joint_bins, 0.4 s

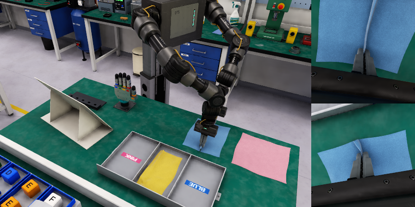R joints 73 16 -115 64 -64 -16 31, 574 -254 15, 10 -24 -97, -93 -38 0, 2. L joints 70 -9 -114 61 -47 -9 92, 505 -89 15, 10 -24 -96, -93 -38 0, 2. Torso joints 886. Base. Camera 1089 -1014 924, -62 52 -59, 64 77 1

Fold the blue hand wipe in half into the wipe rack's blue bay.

131 131 130 137 123 126 133 4 131 131 131 138 124 124 133 6 128 128 128 128
